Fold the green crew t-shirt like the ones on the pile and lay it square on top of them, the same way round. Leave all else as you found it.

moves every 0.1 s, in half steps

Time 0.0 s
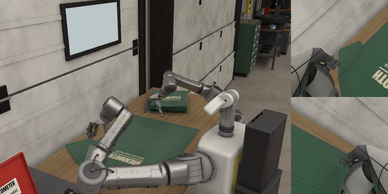C522 R511698672500600500424500565104t509490633i525612635m507613635r489613631e607674685 L444686573500600500576500435104t509510633i525388635m507387635r489387631e449671475

R503498499 L503498499
R515486512500504500500
R533468532500512500500
R545452546500518500500
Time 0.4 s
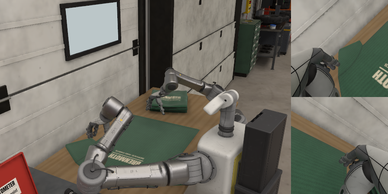C522 R515694676500600500428500569104t509490633i525612635m507613635r489613631e610673686 L444686573500600500576500435104t509510633i525388635m507387635r489387631e449671475

R548446550500520500500
R547448552500520500500
R548450554500520500500
R548450554500518500500
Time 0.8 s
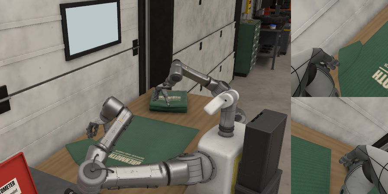C522 R525683687500600499438501579104t509490633i525612635m507613635r489613631e618667685 L444686573500600500576500435104t509510633i525388635m507387635r489387631e449671475

R549448552502518501500
R549448552503520499500
R548448554501520498500
R549450552500520500500
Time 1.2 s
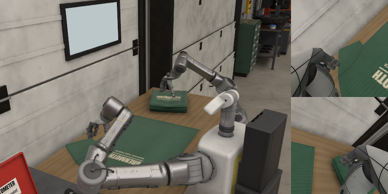C522 R535673699500600499449501586104t509490633i525612635m507613635r489613631e625661684 L444686573500600500576500435104t509510633i525388635m507387635r489387631e449671475

R549450552500520500500
R548448550502520501500
R547446552503518499500
R547448552501518498500
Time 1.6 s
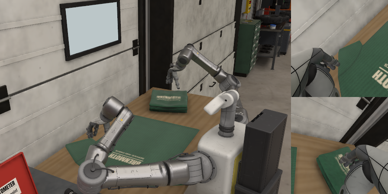C522 R544662710500600499462500592104t509490633i525612635m507613635r489613631e629656682 L444686573500600500576500435104t509510633i525388635m507387635r489387631e449671475

R549448552500520500500
R550450550502520501500e511466489
R548450550503520499500
R548450550503520499500
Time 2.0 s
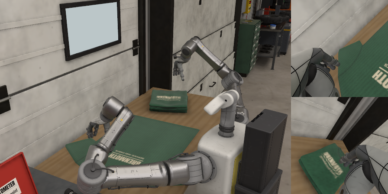C522 R554652721500600499475501597104t509490633i525612635m507613635r489613631e631650680 L444686573500600500576500435104t509510633i525388635m507387635r489387631e449671475

R548452550502518501500
R535464537502514501500
R517482517
hold
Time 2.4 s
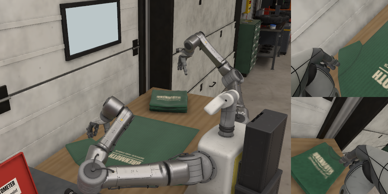C522 R560646727499600499483501599104t509490633i525612635m507613635r489613631e631646679 L444686573500600500576500435104t509510633i525388635m507387635r489387631e449671475

hold
hold
hold
R503498497
R503496497
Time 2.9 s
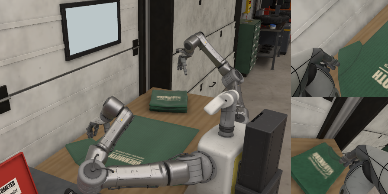C522 R560647727500600500483500599104t509490633i525612635m507613635r489613631e631647679 L444686573500600500576500435104t509510633i525388635m507387635r489387631e449671475

R501496496
hold
hold
hold
B499496503
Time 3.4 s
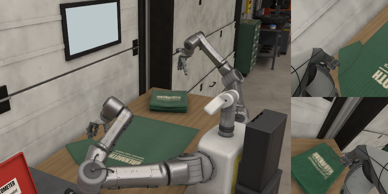C522 R560646727500600500483500599104t509490633i525612635m507613635r489613631e631646679 L444686573500600500576500435104t509510633i525388635m507387635r489387631e449671475

B497485511
B494470521
B491456530
B489446537
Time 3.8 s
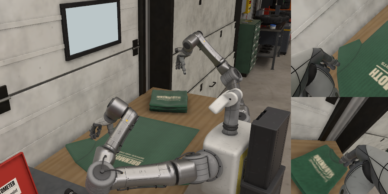C522 R558646731500600500478500598104t509490633i525612635m507613635r489613631e632646687 L450686571500600500579500439104t509510633i525388635m507387635r489387631e461671474

B489441541
B489441541
B490445538
B491455532
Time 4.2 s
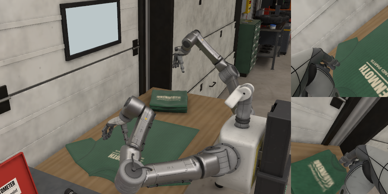C522 R555646741500600500468500595104t509490633i525612635m507613635r489613631e632646706 L464686571500600500585500448104t509510633i525388635m507387635r489387631e487671475

B494468523
B497483512
hold
hold
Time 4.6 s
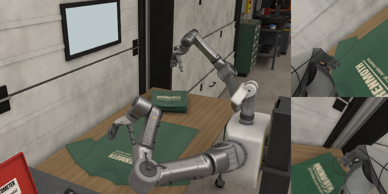C522 R553647745500600500463500593104t509490633i525612635m507613635r489613631e631646713 L471685571500600500588500453104t509510633i525388635m507387635r489387631e497671475

hold
R506498500
hold
hold
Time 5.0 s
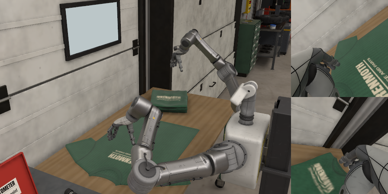C522 R552646745500600500463500593104t509490633i525612635m507613635r489613631e632646713 L471686571500600500588500452104t509510633i525388635m507387635r489387631e496671476

hold
hold
hold
Re499498502 L503500499e499500502
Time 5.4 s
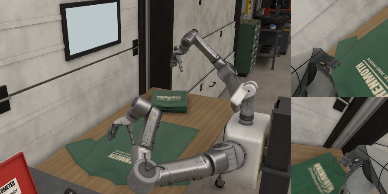C522 R552646745500600500463500593104t509490633i525612635m507613635r489613631e632646713 L471686570500600500588500452104t509510633i525388635m507387635r489387631e496671476

R503500499 Le499494502
Re505492504 Le501492498
Re507488505 Le501492496
Re509484505 Le500488496
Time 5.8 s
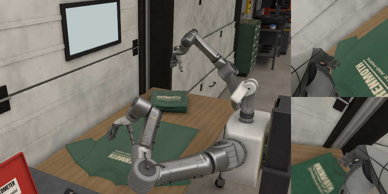C522 R552646745500600500463500593104t509490633i525612635m507613635r489613631e634645714 L471686570500600500588500453104t509510633i525388635m507387635r489387631e496669475

Re509482505 Le500486496
Re511480506 Le501484496
Re511478506 L501500498e502484494
Re512476507 Le502482494
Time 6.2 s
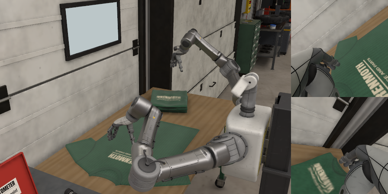C522 R552646745500600500463500593104t509490633i525612635m507613635r489613631e637640715 L471686570500600500588500453104t509510633i525388635m507387635r489387631e497665473

Re513474505 Le502482494
Re511474504 Le501482496
Re509476503 Le501484496
Re509476503 Le501484496
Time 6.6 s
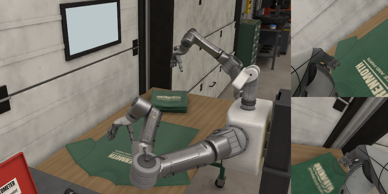C522 R552647745500600500463500593104t509490633i525612635m507613635r489613631e640635716 L471686571500600500588500452104t509510633i525388635m507387635r489387631e498661472

Re509474503 Le501484496
Re507474503 Le501484496
Re505476504 Le501486498
Re505474504 Le503484499
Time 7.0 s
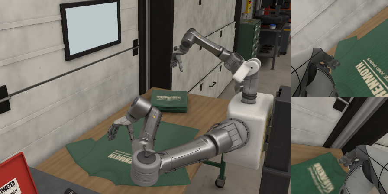C522 R552647745500600500463500593104t509490633i525612635m507613635r489613631e643629716 L471686571500600500588500452104t509510633i525388635m507387635r489387631e498657471

R501496498e506474502 L501498498e503486499
Re504480501 Le502490501
hold
Re497494501 L501496498e499496502
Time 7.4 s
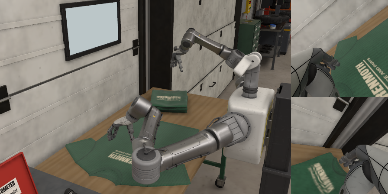C522 R552647745500600500463500593104t509490633i525612635m507613635r489613631e644625716 L471686570500600500588500452104t509510633i525388635m507387635r489387631e499655470

hold
hold
hold
hold
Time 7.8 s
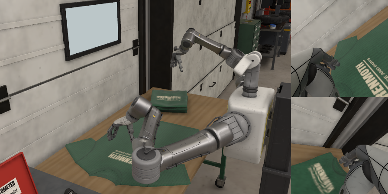C522 R552647745500600500463500593104t509490633i525612635m507613635r489613631e645624716 L471686570500600500588500452104t509510633i525388635m507387635r489387631e499654470

R483504487500496500500t500502501i500498501m500498500r500498500 L489498500t500498501i500502501m500502500r500502500
R466512477500494500500t501506501i500494501m500494500r500494500 L475500504t501494501i500506501m500506500r500506500
R454520468500490500500t501509500i500491500m500491500r500491500 L464504506t501491500i500509500m500509500r500509500
R451524465500490500500t502510500i500492499m500489500r500490500 L459504506t502490500i500508499m500511500r500511500
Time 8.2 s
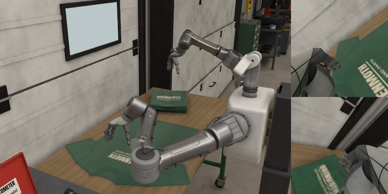C522 R545650741500600500458500591090t510498634i525603637m506605635r489606631e640626717 L465687572501600500588499452090t510502634i525397637m506395635r489394631e498655472

R450528462500488500500t502510500m500489500r500489500 L457504506t502490500m500511500r500511500
R448532462500488500500t502510500i500495499m500489500r500489500 L456508505t502490500i500505499m500511500r500511500
R444536460500486500500t501505500i500495500m500495500r500495500 L456512505t501495500i500506500m500505500r500505500
R442538461499486502500t501504500i500494500m500495500r500495500 L454512504t501496500i500506500m500505500r500505500
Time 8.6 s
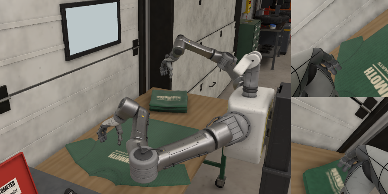C522 R533657733500600500450500587072t512508634i525597635m506594635r489595631e631629718 L456689573501600500588499452071t512492634i525404635m506406635r489405631e497657475

R442542461501484503500t500503500i500494500m500497500r500497500 L454514504t500497500i500506500m500503500
R442546461502484501500i500498500m500499500 L456514503t500496500i500502500m500501500
R442550461500484500500t501512499i500494500m500497499 L456516503t501487499i500507500m500504499
R443552459499484502500t500501500i500499500m500499500 L455518507t500499500i500502500m500501500
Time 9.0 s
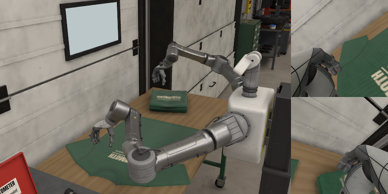C522 R521667725500600500440500580060t513515634i525591635m506591635r489592631e622635717 L446692574501600500588499452058t513484634i525410635m506409635r489408631e495659478

R444554460499484502500i500499500 L457522507
R448558462500482500500 L459522506
R452558463500482500500 L464526506
R456558464499482502500 L466526506
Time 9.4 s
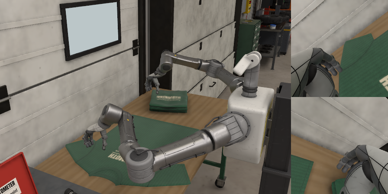C522 R509680718501600500431501572064t512511634i525591635m506591635r489592631e613641716 L437698576501600500588499452063t512489634i525410635m506409635r489408631e494662482

R459560468501484503500 L468526505
R464562472501484503500 L470526506
R467560473499484502500 L475528505
R472560477500484500500 L479530505e496510518
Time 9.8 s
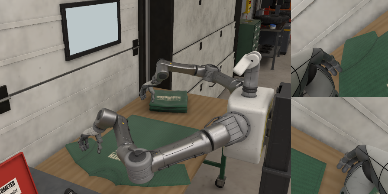C522 R501693712500600500423500564064t512511634i525591635m506591635r489592631e607648715 L431704578501600500588499452063t512489634i525410635m506409635r489408631e493666486

R477558476500484500500 L482530502e496510516
R481556478499484502500 L484528503
R484556481499486502500 L487530501
R483554483499488502500 L489526502
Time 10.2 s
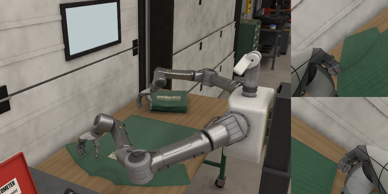C522 R497705708501600500416501555064t512511634i525591635m506591635r489592631e604654713 L427710578501600500588499452063t512489634i525410635m506409635r489408631e493668488

R486550486500488500500 L491524501
R489546489502488501500 L494524500
R493542491501490503500 L496522500
R494538493499492502500 L497518501
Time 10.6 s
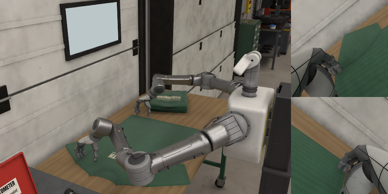C522 R494715706500600500412500548064t512511634i525591635m506591635r489592631e602660712 L425716579500600500588500452063t512489634i525410635m506409635r489408631e493671489

R498522495e492524493 L499510502
hold
hold
hold
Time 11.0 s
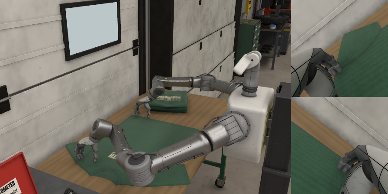C522 R494717706500600500412500547064t512511634i525591635m506591635r489592631e602663711 L425717579500600500588500452063t512489634i525410635m506409635r489408631e493672489

hold
hold
R502498501 L503496499
R501498503
hold
L503496499
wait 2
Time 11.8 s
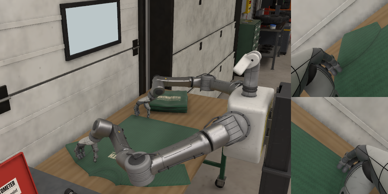C522 R494717706500600500412500547064t512511634i525591635m506591635r489592631e602662711 L425716579500600500588500452063t512489634i525410635m506409635r489408631e493672489

R503500499 L503500499
R503504499 L503506499
R503508499 L503510499
R502510501 L502510501
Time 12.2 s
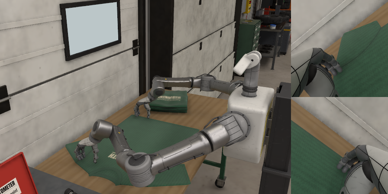C522 R494718706500600500412500547064t512511634i525591635m506591635r489592631e602663711 L425718579500600500588500453063t512489634i525410635m506409635r489408631e493672489

R502510501 L502510501
R503508499 L502510501
R503508499 L503510499
R503506499 L503508499
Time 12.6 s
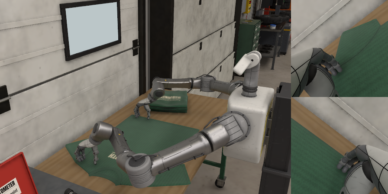C522 R494720706500600500412500547064t512511634i525591635m506591635r489592631e602664711 L425720579500600500588500452063t512489634i525410635m506409635r489408631e494674489

R503506499 L503508499
R503506499 L502506501
R503506499 L503506499
R503504499 L503504499
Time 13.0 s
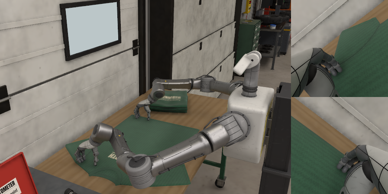C522 R494722706500600500412500547064t512511634i525591635m506591635r489592631e602665711 L425722579500600500588500452063t512489634i525410635m506409635r489408631e494675490

R503504499 L503504499
R501506498 L502504501
R501506498 L501504498
R503498499 L503498499
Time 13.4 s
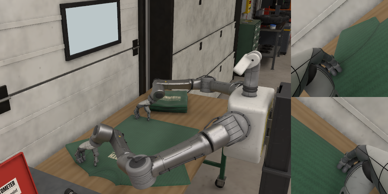C522 R494723706500600500412500547064t512511634i525591635m506591635r489592631e602665711 L425723579500600500588500452063t512489634i525409635m506409635r489408631e494675490

Li500499500
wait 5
R502500501 L502500501
R502502501 L502502501
R503504499 L503504499
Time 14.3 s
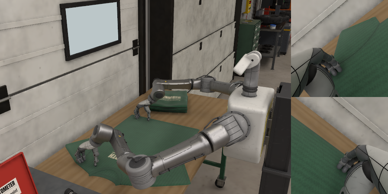C522 R494723706500600500412500547064t512511634i525591635m506591635r489592631e602665711 L425723579500600500588500453064t512489634i525409635m506409635r489408631e494675490

hold
Li501500501
R500506500 L500506500t500501500
hold
